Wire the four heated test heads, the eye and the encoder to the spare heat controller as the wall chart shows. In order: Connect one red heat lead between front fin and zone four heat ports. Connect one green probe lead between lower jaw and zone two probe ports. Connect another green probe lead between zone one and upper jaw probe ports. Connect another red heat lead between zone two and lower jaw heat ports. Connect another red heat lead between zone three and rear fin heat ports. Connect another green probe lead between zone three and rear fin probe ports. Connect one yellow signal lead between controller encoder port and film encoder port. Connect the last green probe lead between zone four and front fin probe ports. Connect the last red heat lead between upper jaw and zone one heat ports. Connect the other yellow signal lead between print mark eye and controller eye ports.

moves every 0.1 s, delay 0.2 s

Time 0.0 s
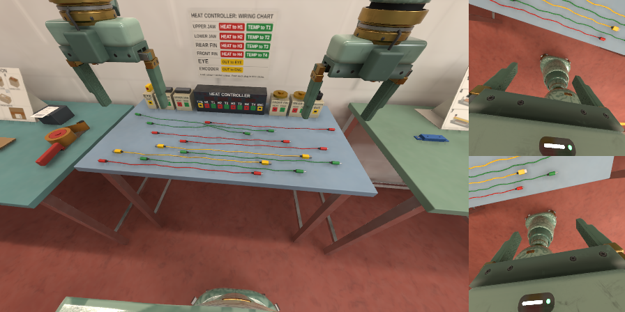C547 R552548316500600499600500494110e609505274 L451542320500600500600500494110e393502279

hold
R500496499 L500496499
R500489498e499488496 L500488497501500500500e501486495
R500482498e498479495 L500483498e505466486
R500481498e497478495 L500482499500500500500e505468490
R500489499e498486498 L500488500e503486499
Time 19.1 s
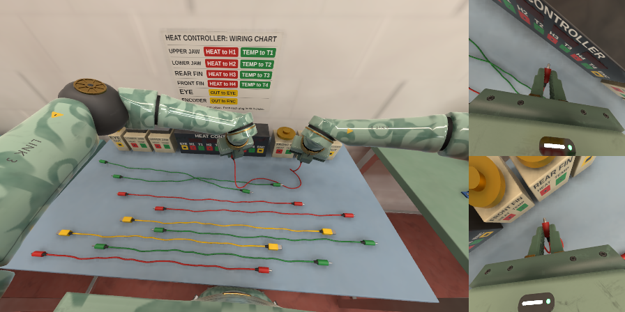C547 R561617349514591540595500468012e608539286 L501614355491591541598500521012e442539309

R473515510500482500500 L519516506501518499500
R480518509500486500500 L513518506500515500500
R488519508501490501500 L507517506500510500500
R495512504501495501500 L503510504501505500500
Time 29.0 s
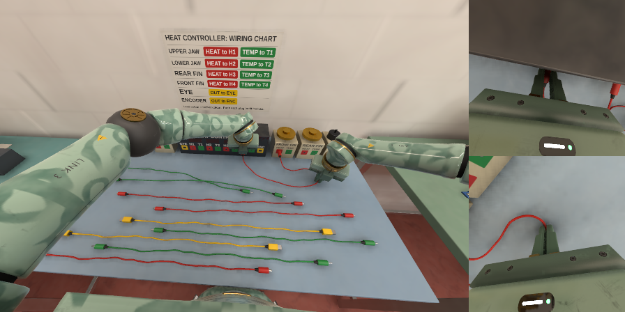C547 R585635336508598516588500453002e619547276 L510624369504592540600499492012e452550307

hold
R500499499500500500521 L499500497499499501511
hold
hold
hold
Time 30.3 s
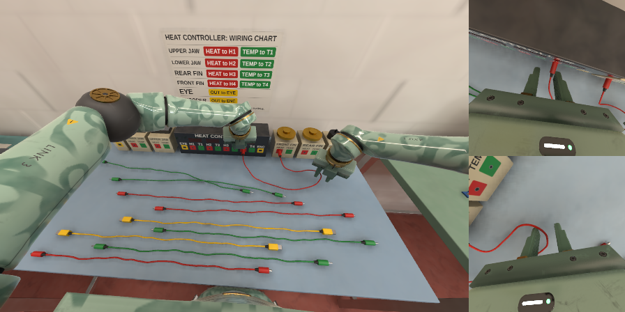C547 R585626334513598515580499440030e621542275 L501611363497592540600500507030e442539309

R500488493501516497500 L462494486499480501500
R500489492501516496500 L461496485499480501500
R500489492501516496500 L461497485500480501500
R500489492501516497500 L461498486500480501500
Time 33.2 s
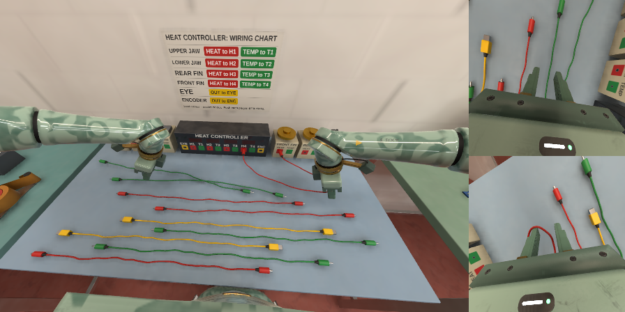C547 R583621314540591488472500404030e613542281 L421618333457590503506500600030e392537293

B502548499
B502552499
B502551499
B502548499
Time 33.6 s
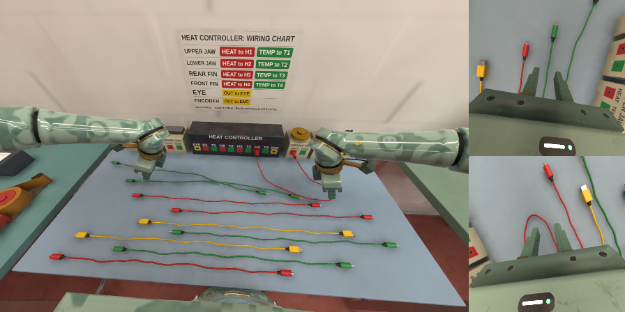C547 R583620314541591488472500404030e612542281 L421618333458590503506500600030e390537293

B502540500
B502530500
B501517500
hold
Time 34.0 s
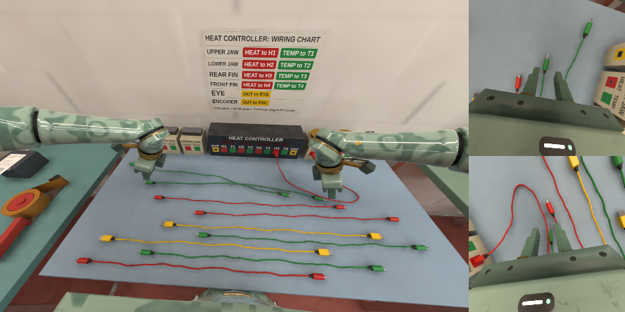C547 R584620314541590488472500404030e614542281 L421619333458591503506500600030e393537293

hold
hold
hold
hold
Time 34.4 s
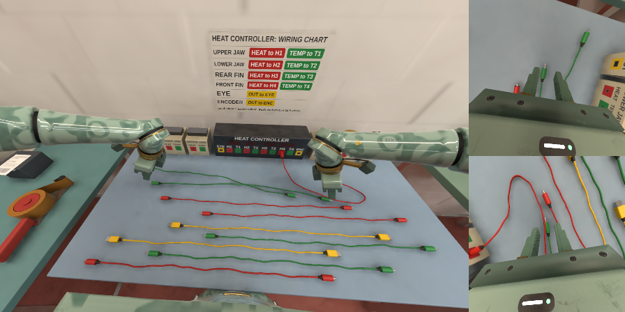C547 R583621314541591488472500404030e614542281 L421618333457590503506500600030e392537293

hold
hold
R503516501500500500490 L502518498500500500497
R505531502 L504536496500500499497
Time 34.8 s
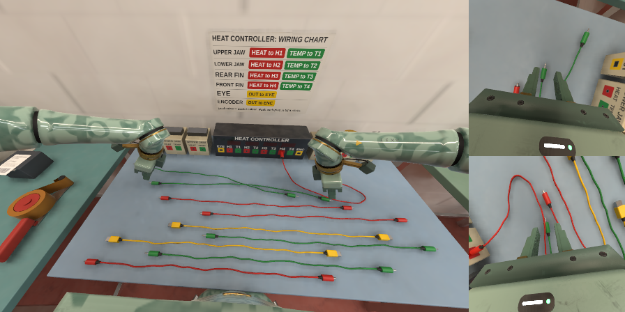C547 R583621314541591488472500404030e614542281 L421618333457590503506500600030e393537293

R504531502 L503535497
R502522501 L502523499
R500512499 L500512499
R499505499 L500506499
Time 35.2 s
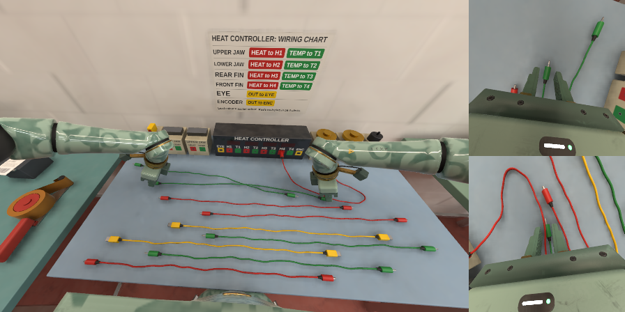C547 R585631315541590487472499404020e613549282 L422630332458591502506500600030e395545294

hold
R500500500
R500500499501500500480 L500499500500500500473
R500500499
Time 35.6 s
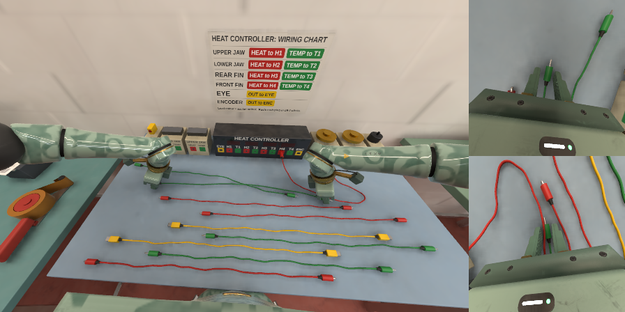C547 R585634315541590488472500404020e613550282 L422633333458591503506500600027e395546294

hold
hold
R500498500 L500498499
R499489501500497500500 L501492500500504500500
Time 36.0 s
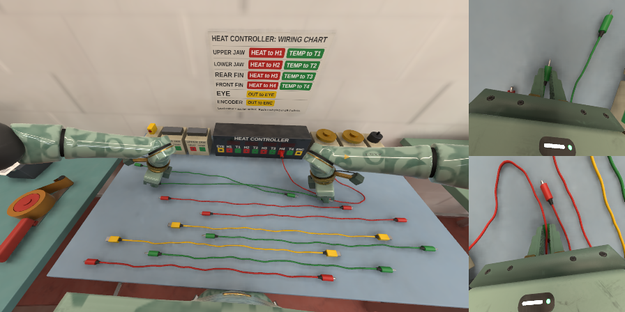C547 R585634315541591489472500404013e613550282 L422633333458591503506500600012e396546294

R496478502500493500500 L501486501500508500500
R492474505500488500500 L501484502500511500500
R488476507499484500500 L500484503500514501500
R484479510499481500500 L501484504500516501500
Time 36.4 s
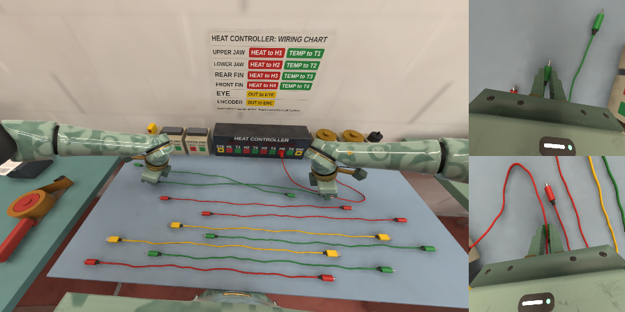C547 R582625317542591494485500401013e613545282 L422628333459591508519500598012e394543294

R482482511500481500500 L502484504500516500500
R479485512500482500500 L503484505500516500500
R478487512500482500500 L503485506500516500500
R477489513500481500500 L504486507500515500500
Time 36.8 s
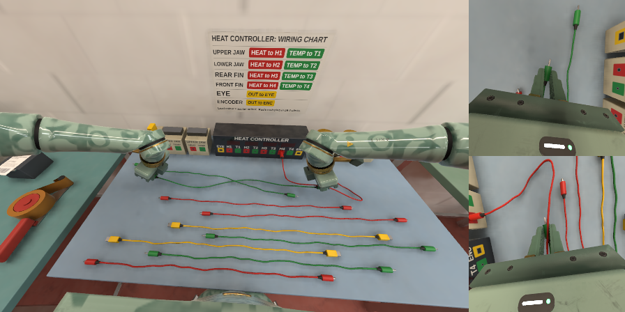C547 R575619321542591504510500400013e609539286 L423622335461591517540500592012e391538292

R477490514501481500500 L505486508501515500500
R476492514501481500500 L505486509501516500500
R475494514500481500500 L505488510500516500500
R475495514500482500500 L506490511500516500500
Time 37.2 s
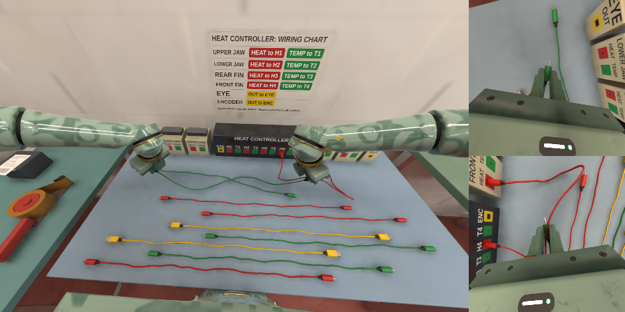C547 R564615328539591517541500409013e603535289 L425615339467591526562500578012e390534290

R475495515500482500500 L507491513500516500500
R475497514500481500500 L508493514501516500500
R475498514500481500500 L508495514501516500500
R475499514501481501500 L508498514500516500500
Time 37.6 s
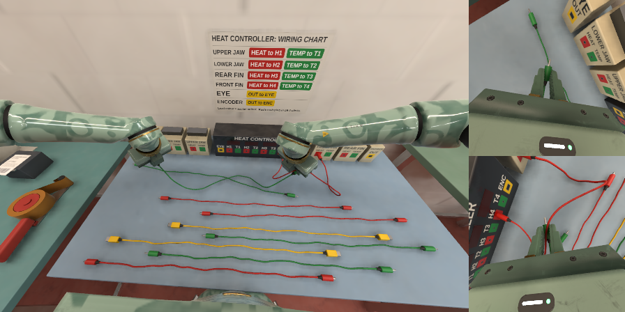C547 R555613333534591526561499421013e597534293 L428612344473591533577500564012e389532289

R475500515501481501500 L508500514500516500500
R475502515500481500500e487505506 L507503514501516500500
R475503514500482500500e487508506 L507505513501516500500
R475504514500481500500 L506507512500516500500
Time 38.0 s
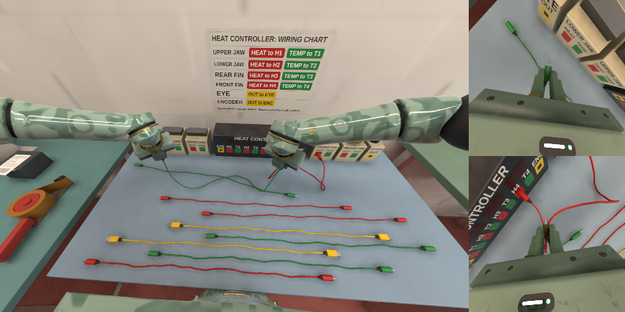C547 R542614341524591535583500444013e591535296 L432613351483591539591500540012e390532290

R475505514500481500500 L506509511500516500500
R476507515501481501500 L506510510500516499500
R477509515501481501500 L505511510501515499500
R479512514500482500500 L504511508501515500500
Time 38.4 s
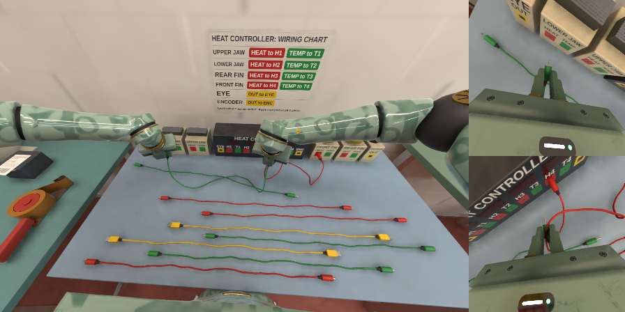C547 R532617347513591540595500470013e586538298 L434617356493591541598500517012e390535290

R482514514500482500500 L503512507500516500500
R487517512500486500500 L502513506500513500500
R492517510501491501500 L502511505500508500500
R497511505501496501500 L501506502500504500500
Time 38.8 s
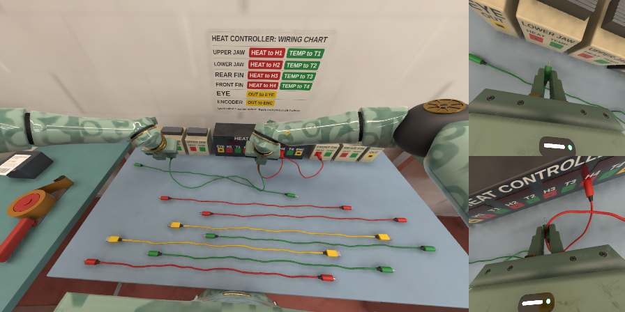C547 R525622353504591542600500491013e582543299 L435622359501591542600500498012e391538291

hold
hold
hold
hold
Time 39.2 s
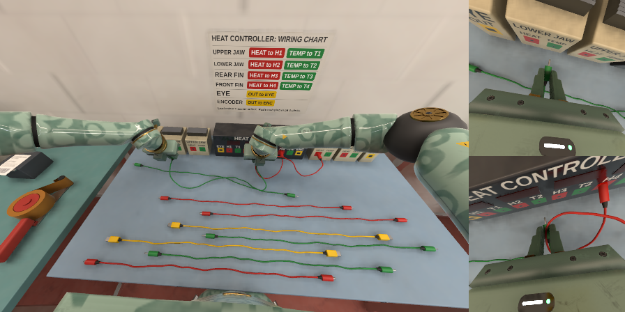C547 R524625354502591542600501495013e581545299 L436624360502591542600500495012e391539291

R500500508 L502502506501500500500
R499500516 L504503512
R499500517 L503503513501500500500
R501500514 L501501511
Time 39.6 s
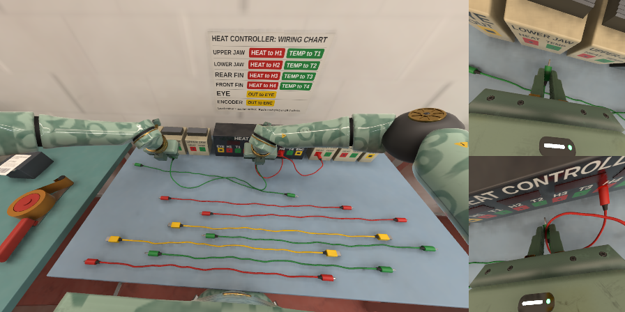C547 R524626357502591542600500494013e579546300 L437625363502590543600500495012e393540293

R501499510 L500499508
R500499509 L500499507501500500500
R500499509501500500500 L500499509
R502499512 L501500510501500500500
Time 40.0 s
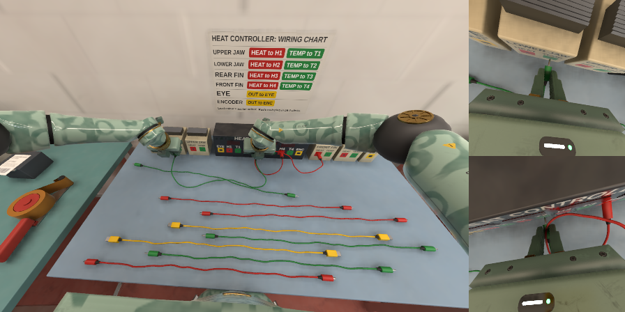C547 R524626363502591542600501495013e577547300 L437625368502590544600500495012e395541295

R502499514502500499500 L501500513
R502499514 L501500512501500500500
R502499513 L501500511
R502500510
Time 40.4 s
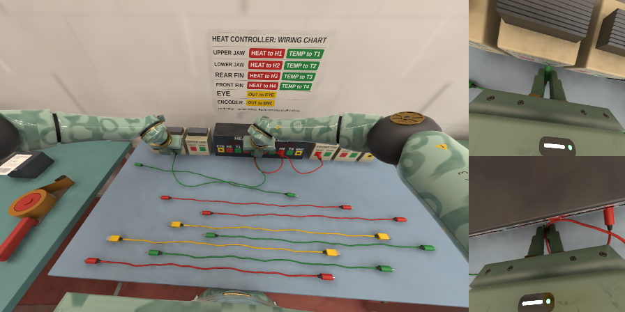C547 R524626367502591542600500495013e574548302 L437625371502590544600500495012e397542297

R502500503502500500500 L501500502
R502500498501500500500 L500500497501500500500
R502500497 L500500496500500500500
hold
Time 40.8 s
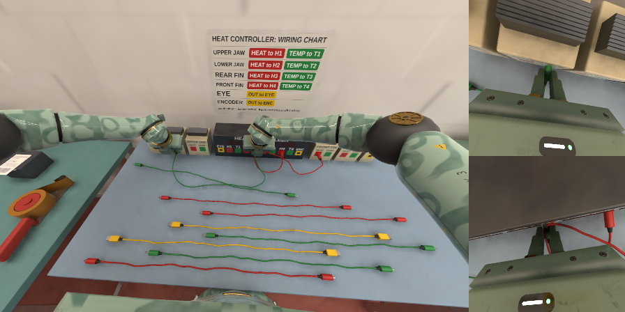C547 R524626365502590543600500495013e575547300 L437625370502590544600500495012e397542295

hold
R502500498499501500511 L501500497499500500511
hold
R501499498500500500500
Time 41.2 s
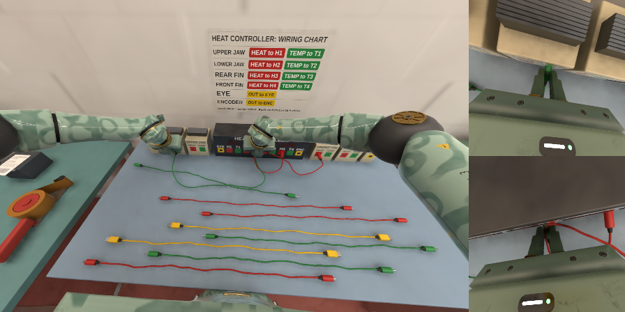C547 R524626365502591542600500495024e576547300 L437625369503590544600500495023e396542295

hold
R500498499 L499498500
R500492494 L499491499
R500486488500501500500 L499483497
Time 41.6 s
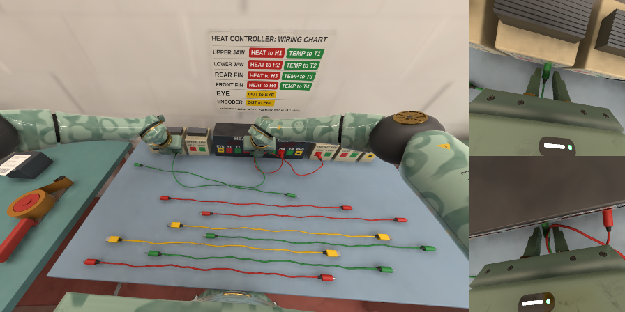C547 R525625364502591542600500495024e576547300 L437624369503590543600500495023e396541295

R501481486500505500500 L498478495500497500500
R503479487500510500507 L496478494500493500507
R506481487500514500500 L493482493500489500500
R508485486500517500500 L490485493500486500500
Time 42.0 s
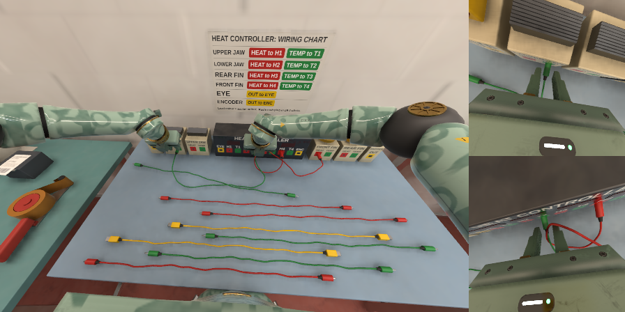C547 R525618360505590542599501487031e579541300 L436617368500590544600500500030e394537294

R510488485499518500500 L488487494500485500500
R511490484499519500500 L486489494500485500500
R512493483500519500500 L483492494499485500500
R513495482500519499500e503497499 L482494494499485500500
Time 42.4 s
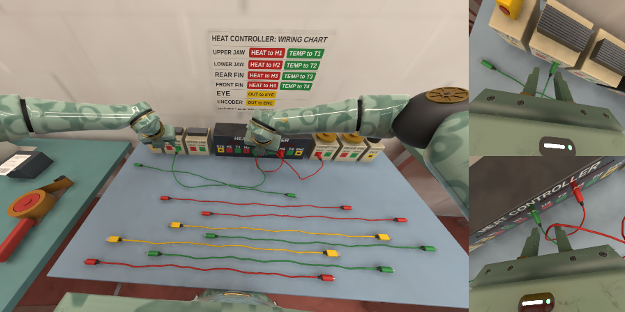C547 R529613353515591539593501462031e580536300 L431611365491590543598499521030e392533292

R514497482500519500500 L481496494500485500500
R514498482500519500500 L481498495500485500500
R514499481499518500500 L480499495499484500500
R513501481499518500500 L481500495499485500500
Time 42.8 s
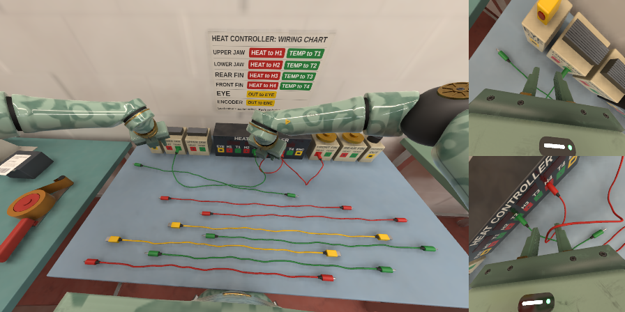C547 R535611346526590534578501438031e582535299 L423609363482590540591499542030e390532290

R513502482500519500500 L481502496500485500500
R514503482500519500500 L481503496500485500500
R514504482499518500500 L482504495500485500500
R513505482499518500500 L482504496500485501500
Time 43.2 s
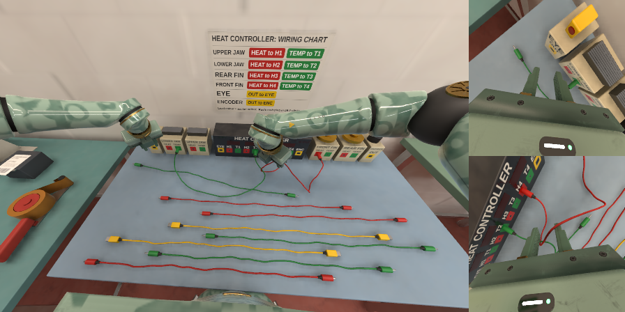C547 R540612338534591525558501419031e584535298 L414610361474590534578499562030e389533289

R513505482500519500500 L482505496499485501500
R513506483500519499500 L482506495499485500500
R512507483500518500500 L483507495500485500500
R512508483500518500500 L483508496500485500500
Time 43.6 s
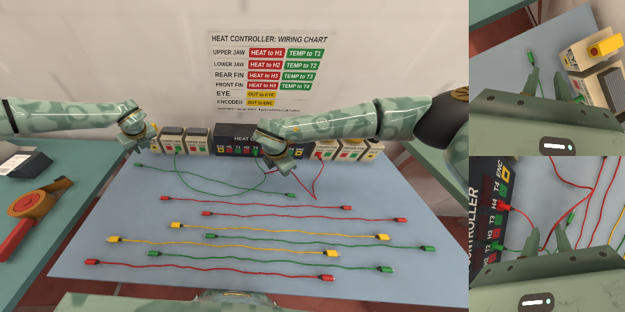C547 R546614331540591514533500406031e586536298 L407613359467591526562500578030e389534289

R512509483499519500500 L484509496500485500500
R511510484499519500500 L484510496500485500500
R510511485500518500500 L485510496500485500500
R510512485500518500500 L487511495500486500500
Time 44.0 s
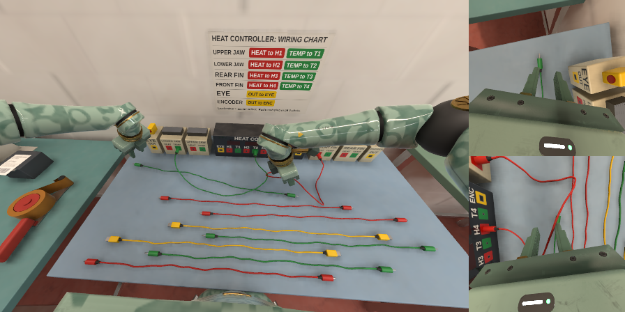C547 R552619323542591501502500400031e590540297 L399617357461591517540500591030e389536290

R508511488500515500500 L490510496500488500500
R505509491500512500500e506513497 L493509497500490500500
R502505495500507500500 L496505498
hold
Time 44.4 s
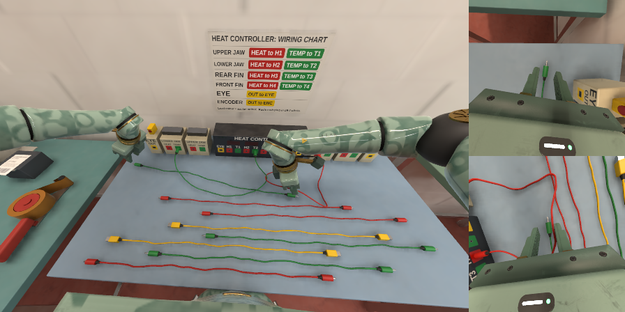C547 R554623319542591493483500401031e593545295 L395621356459591511525500597030e391539291

L500499499500500500500
hold
R500499500500500500540
R500499500500500500540
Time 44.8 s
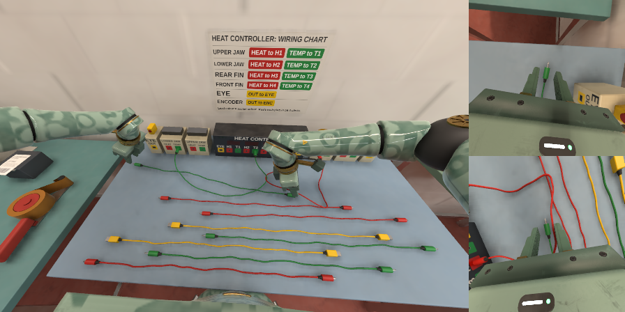C547 R554623318542591492481500402031e593546295 L395621356459591510524500597030e391540291

R500500500500500500540
R500500499500500500514
hold
hold
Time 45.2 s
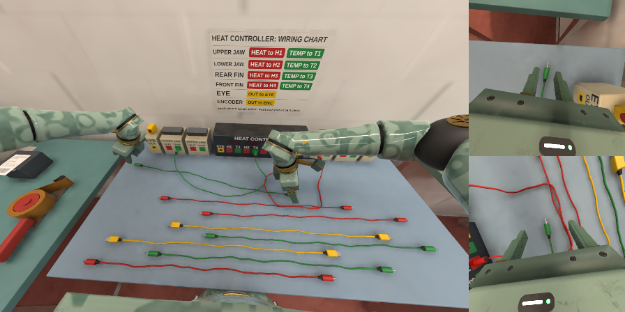C547 R554623318542591492481500402084e593546295 L395621356459591510524500597030e391540291

hold
R500499500500500500460 L500499500500500500497
R500499500500500500460
R500500500500500500460
R500500499500500500480 L500500499
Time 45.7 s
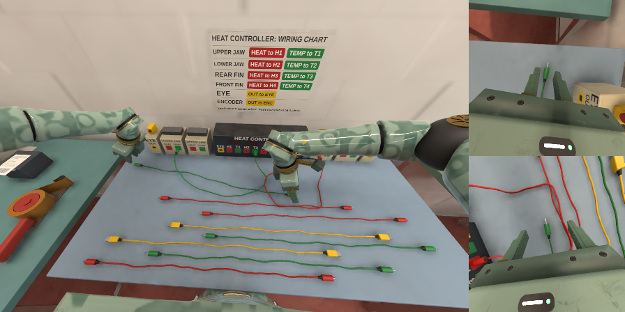C547 R554623318542591492481500402039e593546295 L395621356459591510524500597027e391540291

hold
hold
R501506500 L501506500
R501519502 L502518501500499500500
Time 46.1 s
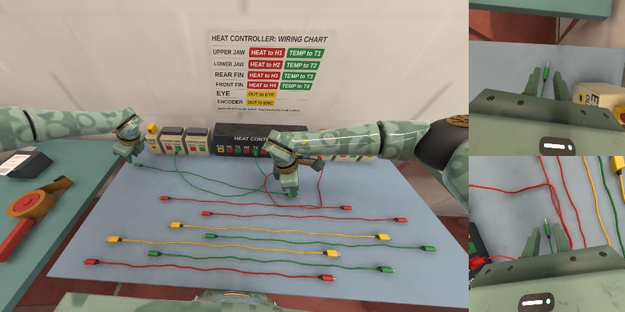C547 R554624318542591492481500402028e593546295 L395622356459591511524500597027e391540291

R501526502 L502525501
R501524501 L501524501
R500517500 L500516500
R500509499 L501508499
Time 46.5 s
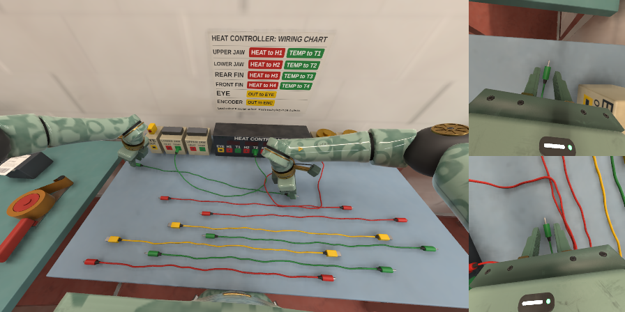C547 R555632319542590491481500402028e591552295 L395630356459591510523500597027e394545293

R500503500 L500503499
hold
hold
R500501499500500500472 L500499500500500500473
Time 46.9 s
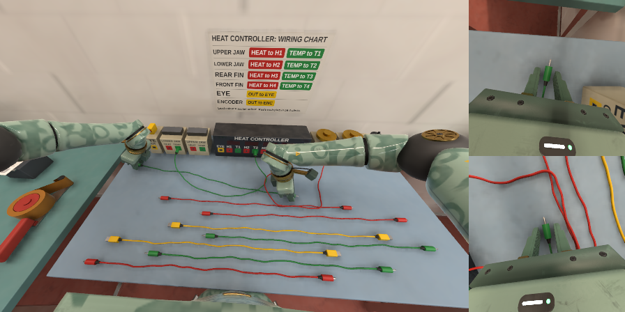C547 R555635319542590492481500402028e591553295 L395633357459591510524500597027e394547294

hold
hold
hold
R500499501 L501498500
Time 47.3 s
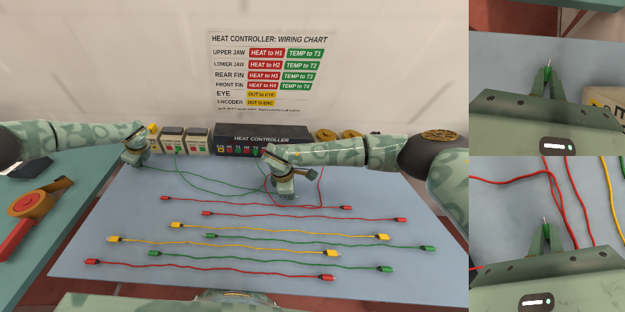C547 R555635318542590491480499402012e591553295 L395633357459591510524500597012e394547294

R499490502501497500500 L503489500500503500500
R497480503501492500500 L505479500500506500500
R494475504500487500500 L510474499500510500500
R491476506499483500500 L515475499500513500500
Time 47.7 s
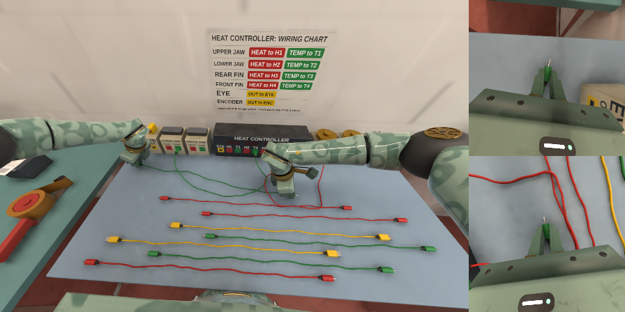C547 R554630320542591496489501401012e591550295 L397627357460591513530500595012e393544292

R487478509500481500500 L519478500500515500500
R484481511500481500500 L523481500500516500500
R482484511500481500500 L526484499500516500500
R481486512500481500500 L527486499500515500500
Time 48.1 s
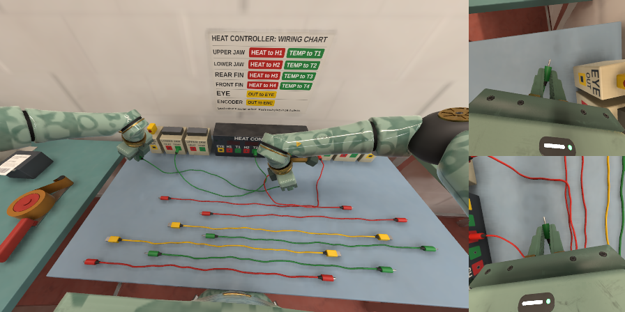C547 R548621324542591507516500401012e588542297 L406618356463591522551500586012e390537290

R480487514500481500500 L529488499500515500500
R479490514500481500500 L529490499500516500500
R477492514500481500500e488497503 L530493499500516500500
R477493514500481500500 L531494499500516499500
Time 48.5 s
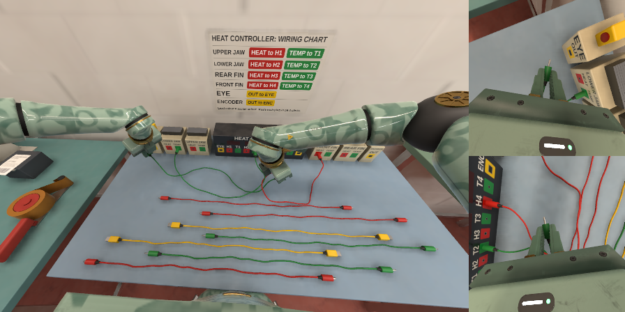C547 R539616330538591518544500410012e582537299 L418614356469590529569500572012e391534291

R477495515501481500500 L531495499500516499500
R477497515501481500500 L531496498500515500500
R477498515500480500500 L531498498500515500500
R476499515500480501500 L531499499500516499500
